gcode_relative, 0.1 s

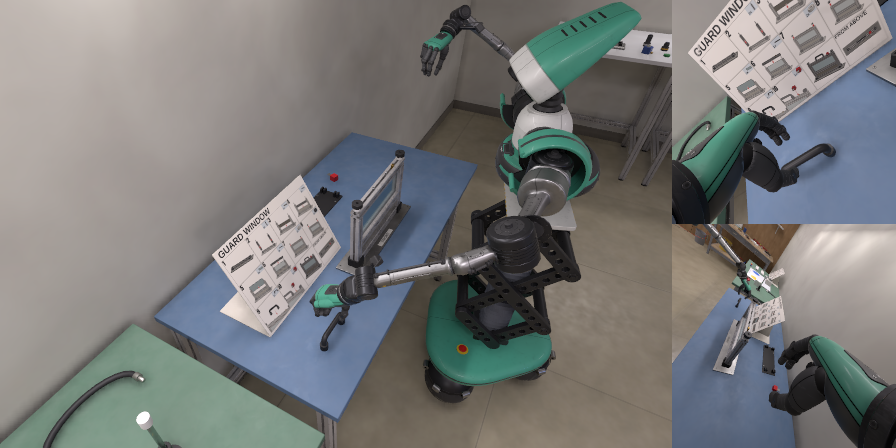R 371 -350 1213, 14 22 -97, 51 82 26, 44, tips 15 17 124, 23 76 126, 6 76 125, -10 40 66, -21 39 60. L 526 526 861, 0 0 -100, -97 26 0, 44, tips 15 -18 124, 24 -76 125, 6 -76 125, -10 -40 66, -21 -39 60. Base. Camera 330 1205 1791, 19 -73 -65, -97 -25 -1

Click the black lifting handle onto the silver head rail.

T1 G91 G1 X0.0 Y0.0 Z0.0 A0.0 B0.0 C0.0 S43.8
T2 G91 G1 X0.0 Y0.3 Z-7.9 A0.1 B0.0 C0.4 S34.8
T2 M100 (index) 0.0 1.0 0.0
